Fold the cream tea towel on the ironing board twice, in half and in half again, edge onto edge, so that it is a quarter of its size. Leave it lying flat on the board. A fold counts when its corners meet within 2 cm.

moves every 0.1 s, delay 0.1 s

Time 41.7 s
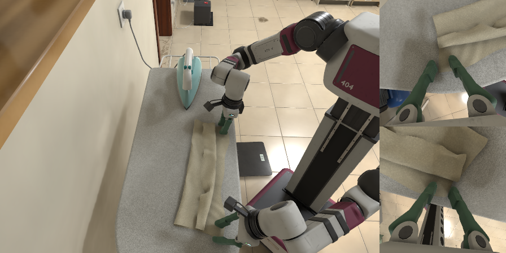C549 R530690413486599497498502600027e551651470 L518689316439578515521498598027e609641324

hold
hold
hold
R500502500 L499502500
R500503500 L498504500
L497504500
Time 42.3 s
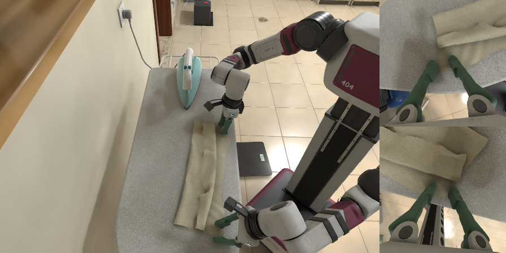C549 R530690413486599497498503600027e551651471 L518689316439578515521498598027e609641324

R500502500 L497503500
L498504500
R500502500500500500473 L499504500500500500473
R500502498 L499504502
R500502496501500499500 L500504504
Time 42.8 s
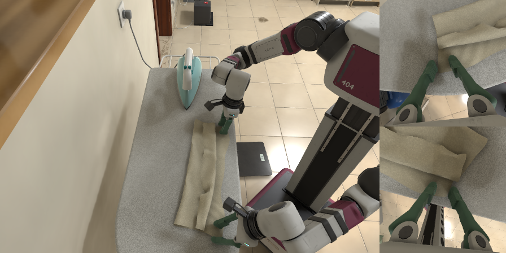C549 R530690413485599497498503600027e551651471 L517689316439578515521498598027e608639324

R500502494 L500504506
R499502493 L501504506
R499502494 L501504505
R500501495 L500503504
R500501497 L500504503
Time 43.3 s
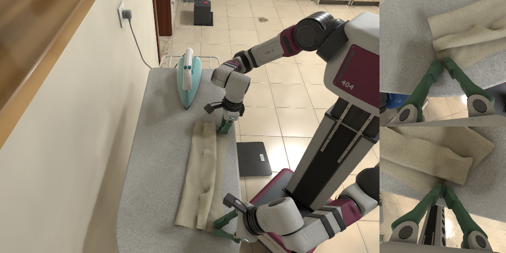C549 R530691410486599497498502600002e551654467 L518690319439578515521498598007e609642326

hold
hold
hold
hold
R499487501498500499500 L501489500
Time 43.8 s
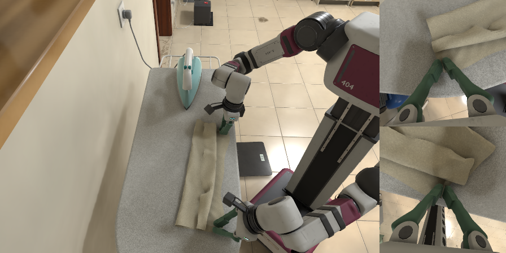C549 R530691410486599497498502600002e552655466 L518690320439578515521498598002e609643326

R500472502497501498500 L502473501500499500500
R501462503497502498500 L503461501499498501500
R503456504497502497500 L505455502499498500500
R504454504498501497500 L507453502500498500500
R504454504499501497500 L507453503500497500500
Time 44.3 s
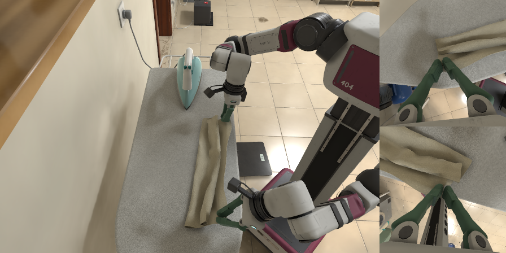C549 R531672411490599492501508600002e542640471 L519671320438577512519499598002e610644326

R504454505499501496500 L508454503501497500500
R504454506500501496500 L508454503501497500500
R504454505500500497500 L508453503500497500500
R504454505500500497500 L508452503500497501500
R503454506499500498500 L508453503500497501500
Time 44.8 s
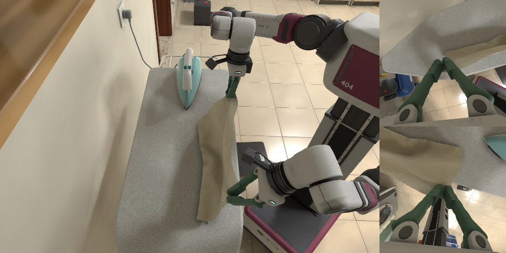C549 R533647414495600492502508600002e533615474 L524646322437577509513499599002e608639323

R502454506498500498500 L508454503500497501500
R503454505 L508454504500496502500
R503455505499500499500e516456507 L507455504499496502500
R502464504499500499500e517463507 L505464503499497501500
R501474503499500499500e511477504 L504474502500498501500
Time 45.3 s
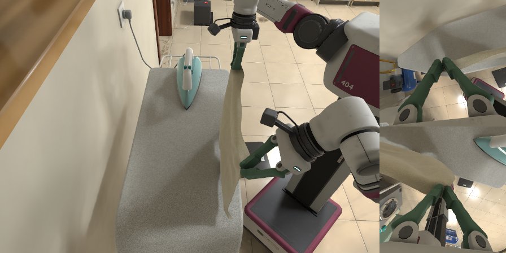C549 R535622417497599490503510599002e538587479 L528621324434575504506500600002e604626318

R500486502 L502486500
R499495500
hold
hold
hold
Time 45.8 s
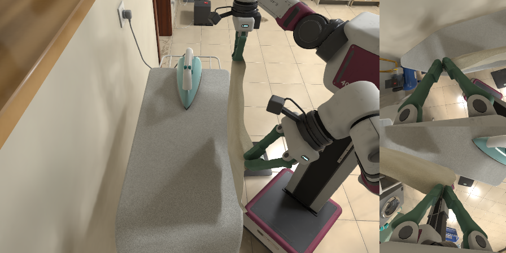C549 R535617417498599489503511599002e542581480 L528616324433575504505499600002e603621317

hold
hold
hold
hold
hold
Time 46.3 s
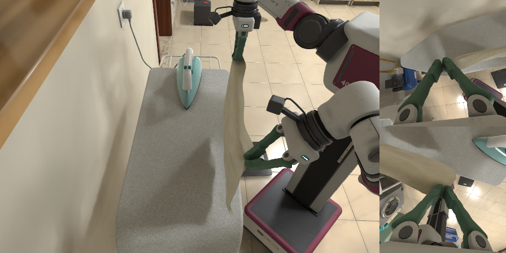C549 R535617417498599489503511599002e542581480 L528616324433575504505499600002e603621317

hold
hold
hold
hold
hold
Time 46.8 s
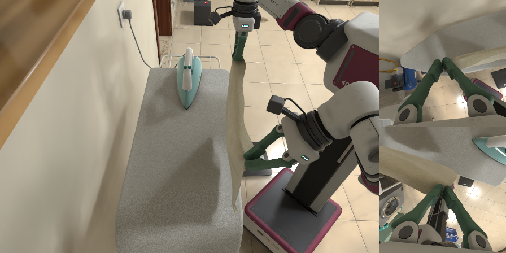C549 R535617417498599489503511599002e542581480 L528616324433575504505499600002e603621317

hold
hold
hold
hold
hold
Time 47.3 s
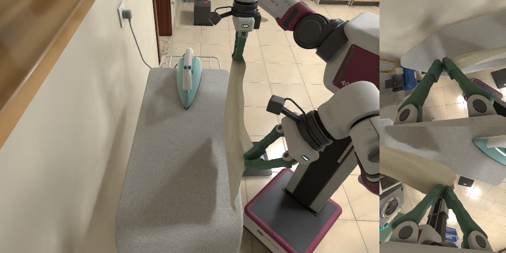C549 R535617417498599489503511599002e542581480 L528616324433575504505499600002e603621317

hold
hold
hold
hold
hold
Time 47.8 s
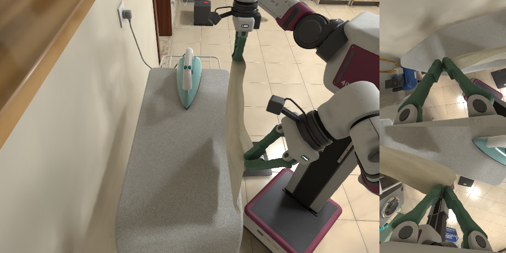C549 R535617417498599489503511599002e542581480 L528616324433575504505499600002e603621317

hold
hold
hold
R498512500501500501500e493513498 L498512499
R494524501503500502500e493517498 L495523498
R484525501503500503500e490524496 L487526498500500502500
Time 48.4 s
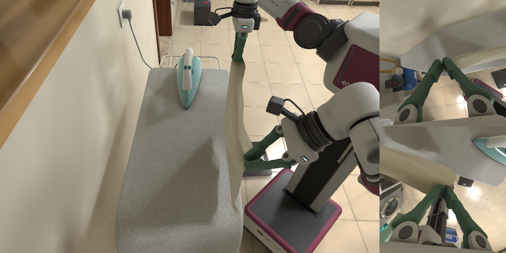C549 R535619418498599489503511599002e540583480 L528618324433575504505499600002e603623317

R477522501502500505500 L480523499501501504500
R473521501502501505500 L476521501501501504500
R472520501503501505500 L475520501501501505500
R474521502503500505500 L476521500500500505500
R476522501502500504500 L477523499499499505500
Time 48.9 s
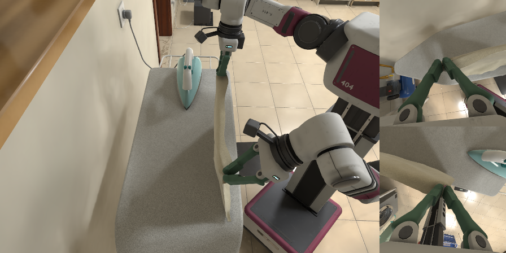C549 R522632418491599494503506600002e534598476 L518631325429571506507498600002e603630322

R477523501502500503500 L478524500499498505500
R477524501502500503500 L478524500499498505500
R477525501501500503500 L478524501499498505500
R477525501501500503500 L478525500499498505500
R476524501502500503500 L478525500499498505500
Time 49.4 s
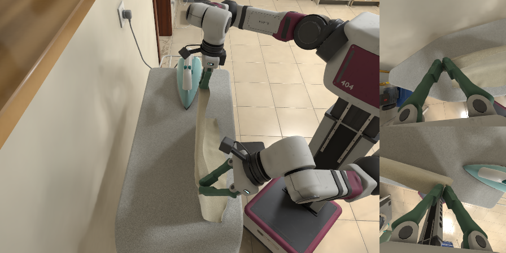C549 R509645419486599497502503600002e533610474 L505644325424565504505500600002e602633328

R477523501 L478523500500498505500
R480520501502501502500 L480520500500498505500
R484516502 L485516500499499504500
R492509501501500502500 L492508499
R498502501
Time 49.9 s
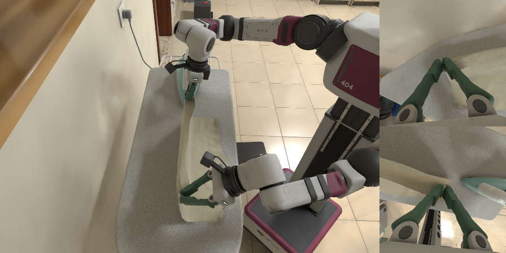C549 R498657419483598500503501600002e532621470 L494656326419558502503501600002e599629331

L501499499
hold
hold
hold
hold
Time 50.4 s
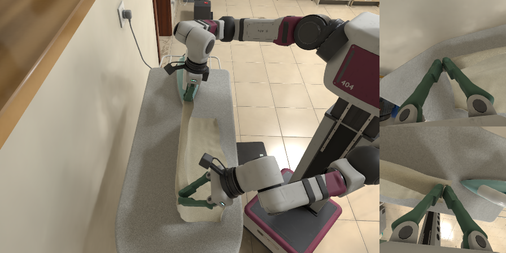C549 R497658419481598500503500600002e532621470 L493657326418558502503501600002e598628331

hold
hold
R501509501500500499500 L501509500499499500500
R503519502 L503518501
R513519502500500499500 L513519502501501499500
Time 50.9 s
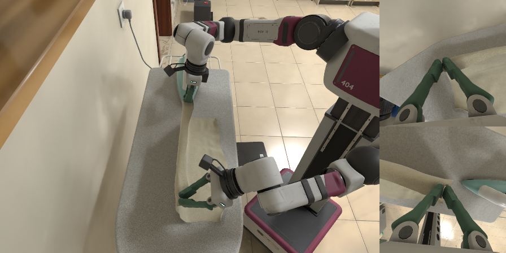C549 R498661420482598500503500600002e533622470 L494660326419558501502502600002e598628331

R524515502 L524515502503504497500
R529515502500500499500 L529516501503504498500
R529519502500500498500 L528519502502503500500
R526522502 L525521502501502501500
R523524503500500498500 L522523503
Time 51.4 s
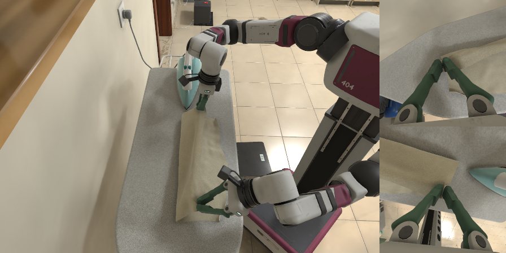C549 R510671420484599500503500600002e537627475 L506670327420559507507498600002e608645333

R520526503 L519526503500502498500
R517526502500500498500 L517527502501502495500
R515524502 L515525501501502494500
R513521502 L512521501501502494500
R511516502 L510517501501501495500
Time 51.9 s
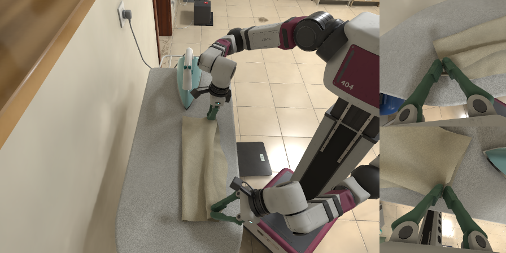C549 R520685421486599500503500600002e544636478 L516683328424564511511496599002e616655336

R508511501 L508512501500501497500
R505505500 L505506501
L502501500
hold
hold
hold
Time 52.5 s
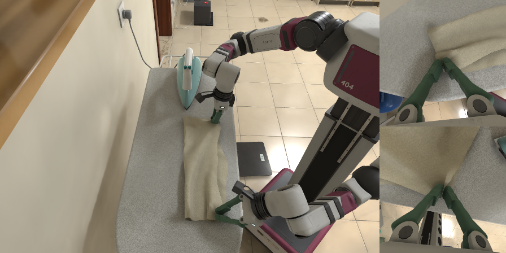C549 R523689421486599500503501600002e548641478 L519688328427567512512495599002e617657336

R500500501500500500512
hold
hold
hold
hold
hold
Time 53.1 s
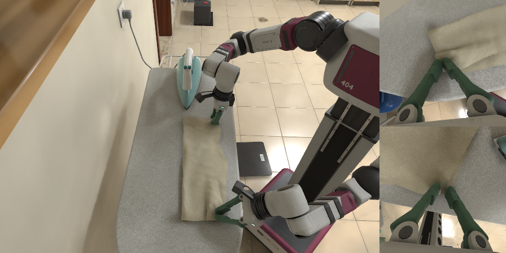C549 R523689422486599500503500600014e548640478 L519688328427567512512495599002e617656336

R500500500500500500510
R500499503
R500497507500500500508
R499486505500498501500
R496475499500496502509
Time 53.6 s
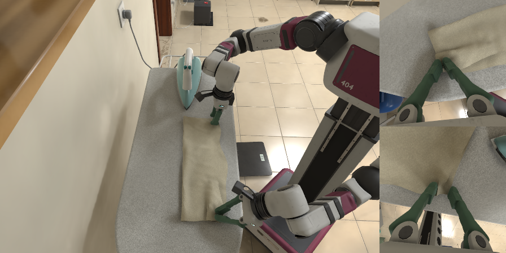C549 R523688423486599500503500600026e548638480 L519688328427567512512495599002e617656336

R491473488500492503500
R485476478500487505508
R483482471499484506500
R483488468497483506500
R485492466496484506500
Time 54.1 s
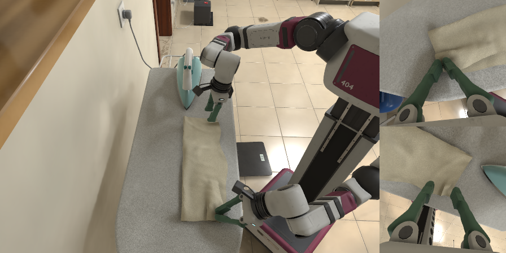C549 R517675415479598496484501599038e540634474 L519688328427567512512495599002e617657336

R486494465496484507500
R486495465496484507500
R486495464496484506500 L500500500501500500500
R487495464496484506500
R487495465496484507500
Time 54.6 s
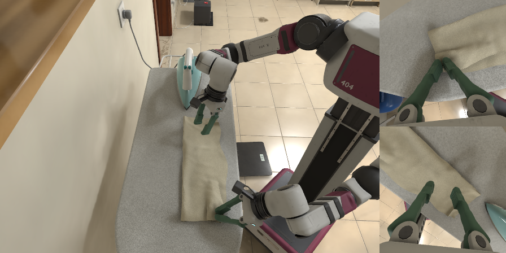C549 R508672396472594482454503589038e537643460 L519688328427567512512495599002e617656336

R486495465495483507500
R486495465495483506500
R487495465496484506500
R488496464496484506497
R491501460496483504500
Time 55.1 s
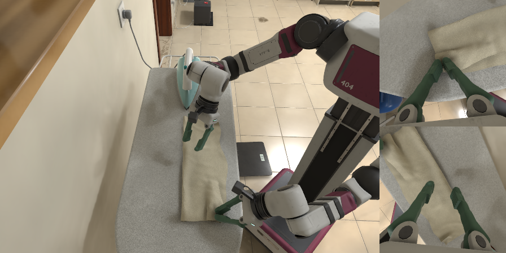C549 R500669376469589465428502569038e535647446 L519688328427567512512495599002e617656336

R495507458496483503500
R498510456496483502500
R499511456497483501496
R500511455497483501500
R500511455496483501500
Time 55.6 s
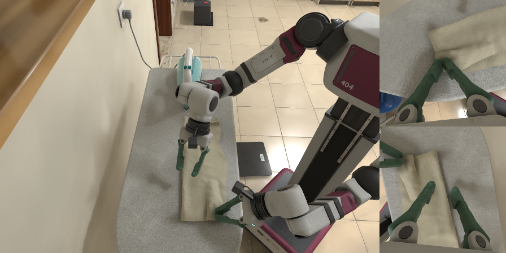C549 R497673353479585452409502542031e536649427 L519688328427567512512495599002e617656336

R499512457496483501500
R499511459497484501497
R499509466498487501500
R499506475498490501500
R500503487498495500500
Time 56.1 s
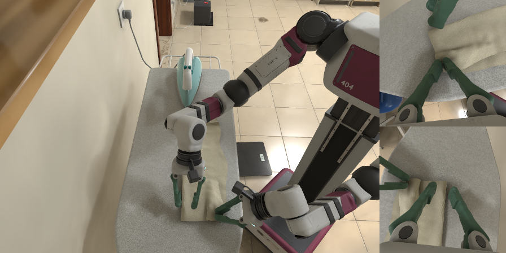C549 R496679330495582443401502512028e536642408 L519688328427567512512495599002e617656336

R500501497499499500500
hold
hold
hold
hold
